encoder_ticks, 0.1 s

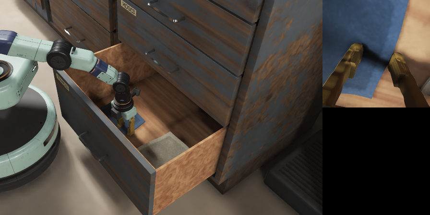R joints -6 90 37 4 50 133, 464 56 170, 4 6 -100, 78 -63 0, 39. Torso joints 159. Camera 632 -808 1132, -4 72 -70, 99 11 6
1976,3068,2475,2093,2619,3559,39,159

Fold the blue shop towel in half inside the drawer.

1976,3081,2460,2091,2620,3560,29,159
